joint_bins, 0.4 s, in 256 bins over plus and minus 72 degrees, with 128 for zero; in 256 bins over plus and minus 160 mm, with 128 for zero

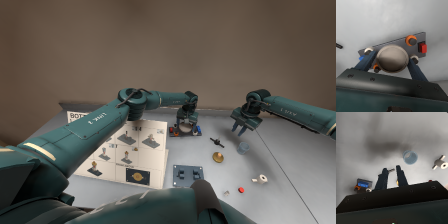R joints 84 34 -96 71 -92 79 -100, 563 -228 110, 0 -1 -100, -68 -74 1, 24. L joints 81 -1 -110 40 -80 71 -150, 581 36 47, -1 0 -100, 19 98 0, 87. Torso joints 482. Base. Head 15 41. Camera 110 22 568, 73 20 -66, 26 -97 0

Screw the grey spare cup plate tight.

128 128 128 128 128 128 128 55 137 135 125 142 133 130 134 201 128 128 128 128 128 128
